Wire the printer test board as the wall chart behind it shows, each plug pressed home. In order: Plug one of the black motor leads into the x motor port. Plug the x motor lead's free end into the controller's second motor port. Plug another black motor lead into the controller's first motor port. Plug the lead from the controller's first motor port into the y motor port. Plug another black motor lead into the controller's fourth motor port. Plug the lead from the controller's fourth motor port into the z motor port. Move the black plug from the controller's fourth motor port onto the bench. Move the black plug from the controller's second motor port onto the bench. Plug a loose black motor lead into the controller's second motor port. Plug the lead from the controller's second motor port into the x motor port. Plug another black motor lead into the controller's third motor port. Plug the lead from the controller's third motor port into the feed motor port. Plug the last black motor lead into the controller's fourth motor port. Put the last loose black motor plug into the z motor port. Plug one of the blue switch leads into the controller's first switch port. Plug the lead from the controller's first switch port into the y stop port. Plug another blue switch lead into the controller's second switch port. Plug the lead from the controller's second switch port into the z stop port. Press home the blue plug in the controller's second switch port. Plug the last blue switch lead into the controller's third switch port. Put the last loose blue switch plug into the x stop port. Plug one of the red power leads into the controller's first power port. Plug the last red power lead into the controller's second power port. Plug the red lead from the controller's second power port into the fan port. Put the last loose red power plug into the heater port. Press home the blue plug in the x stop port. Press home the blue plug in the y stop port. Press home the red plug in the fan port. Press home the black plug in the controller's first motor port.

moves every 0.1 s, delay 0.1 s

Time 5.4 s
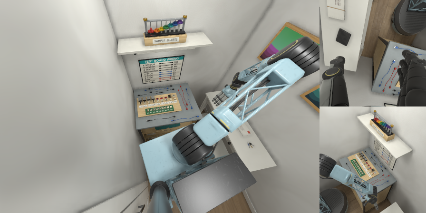C557 R660715413500600500407500463152t500408676i530590678m500590678r470590678e627559344

hold
Ri500503499r500503499
Ri500513494r500513494
Ri500520490r500520490
Ri500527483r500527483
Ri500521485r500521485
Ri500513490r500513490
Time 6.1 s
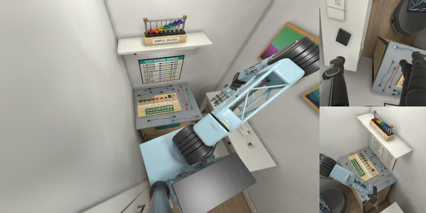C557 R660715413500600500407500463152t500407676i530615665m500590678r470615665e627559344

Ri500507494r500507494
hold
hold
Ri500502498r500502498 B500500494
B500500480
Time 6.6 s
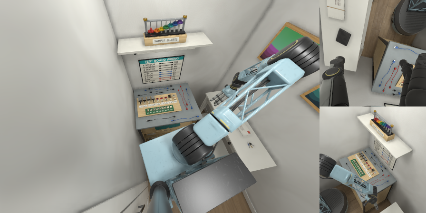C557 R660715413500600500407500463152t500407676i530622659m500590678r470622659e628559344

R501500499 B500500462
R502500498 B500500450
B500500446
B500500452
B500500466
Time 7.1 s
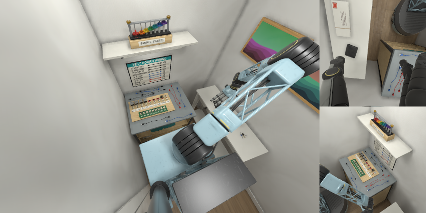C557 R661715413500600500407500463152t500407676i530622659m500590678r470622659e626559345

B502500485
R498500501 B511500497
B526500501
R498500503 B540500501
B546500501
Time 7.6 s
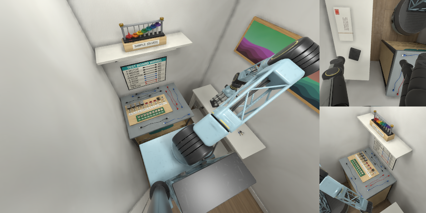C557 R660715414500600500407500463152t500407676i530622659m500590678r470622659e628559342

B543500501
B532500501
B516500501
hold
hold
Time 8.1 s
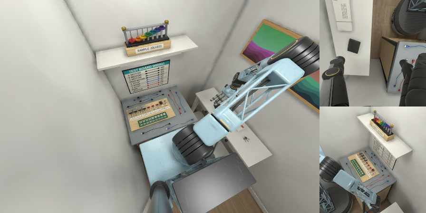C558 R661715413500600500407500463152t500407676i530622659m500590678r470622659e628559343

hold
hold
hold
hold
hold
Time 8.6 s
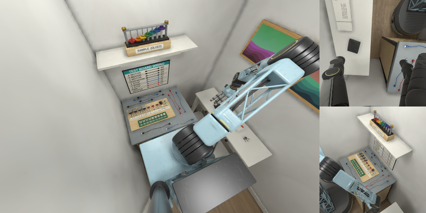C557 R660715413500600500407500463152t500407676i530622659m500590678r470622659e627559344

hold
hold
hold
hold
hold
R500499500e499501499
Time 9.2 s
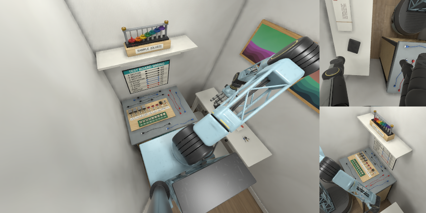C557 R660715413500600500407500463152t500407676i530622659m500590678r470622659e627559344

Re498502498
Re498503497
Re498503496
Re497504496
Re497505495
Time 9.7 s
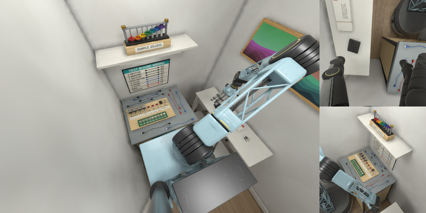C557 R660711413500600500407500463152t500407676i530622659m500590678r470622659e626557342

Re497506495
Re496506494
Re495507494
R499499500e495508494
Re495508493
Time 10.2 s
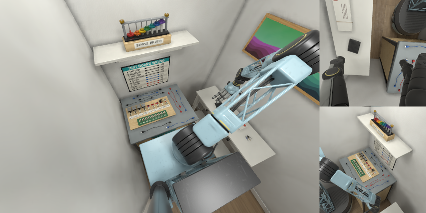C557 R661704413500600500407500463152t500407676i530622659m500590678r470622659e625552340

Re495509493
Re494510493
Re494511493
Re494511493
Re494511493
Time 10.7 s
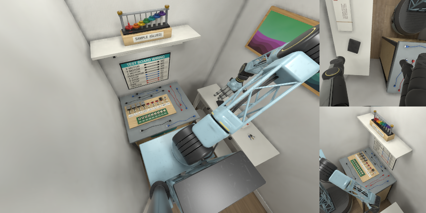C557 R660693413500600500407500463152t500407676i530622659m500590678r470622659e622546336

Re494511493
Re494511493
Re494512494
Re494512494
Re494512494
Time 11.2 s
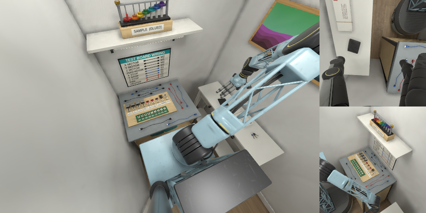C557 R660681413500600500407500463152t500407676i530622659m500590678r470622659e618540333

Re494512494
Re494512494
Re494513494
Re494513494
R500500500e494513494
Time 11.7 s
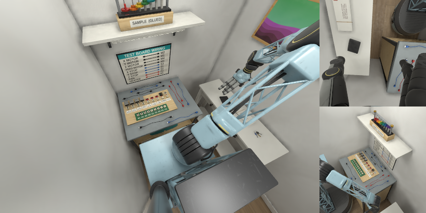C557 R660669413500600500407500463152t500407676i530622659m500590678r470622659e614535329

Re494513495
Re494513495
Re493513495
Re494513496
Re495511496
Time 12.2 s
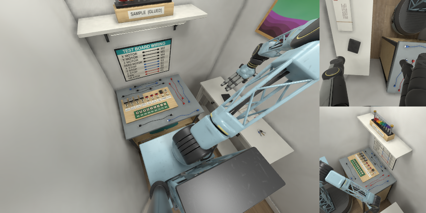C557 R660660413500600500407500463152t500407676i530622659m500590678r470622659e612531326

Re497509497
R500501500e498507498
Re498506499
hold
Re499503499
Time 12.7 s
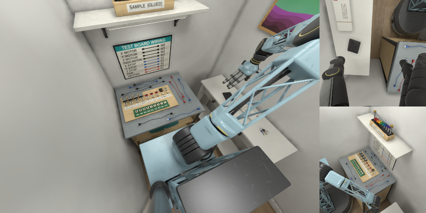C557 R661653413500600500407500463152t500407676i530622659m500590678r470622659e610529325

hold
hold
hold
hold
R492502501500498499500
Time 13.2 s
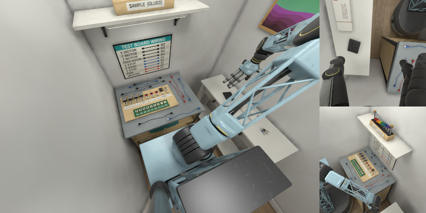C557 R661652413500600500407500463152t500407676i530622659m500590678r470622659e610528325

R482504502499495499500
R469505504498492498500
R461505506498490497500
R455507507498489497500
R453509507498489497500
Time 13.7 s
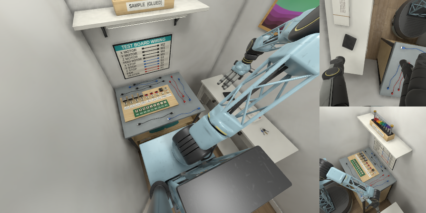C557 R647655415504600498413502452152t500407676i530622659m500590678r470622659e605526326

R454511507497489497500
R455511507497488497500
R455511508498488497500
R455510509498489497500
R455509509497489497500
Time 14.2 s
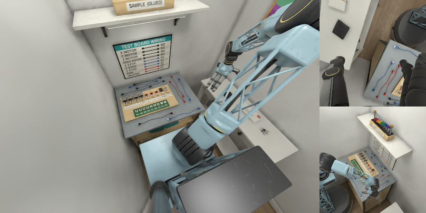C557 R624660419510599495425505434152t500407676i530622659m500590678r470622659e595522332

R456509509497488497500
R457509507498488498500
R457509505498489498500
R458509504498489497500
R457509504498489497500e486501512
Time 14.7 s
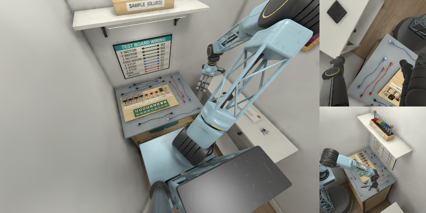C557 R599665423517598494442505419152t500407676i530622659m500590678r470622659e584521340

R457509505498489497500
R457510506497488497500
R455509509497488497500
R454508510498489497500
R455508508498489497500
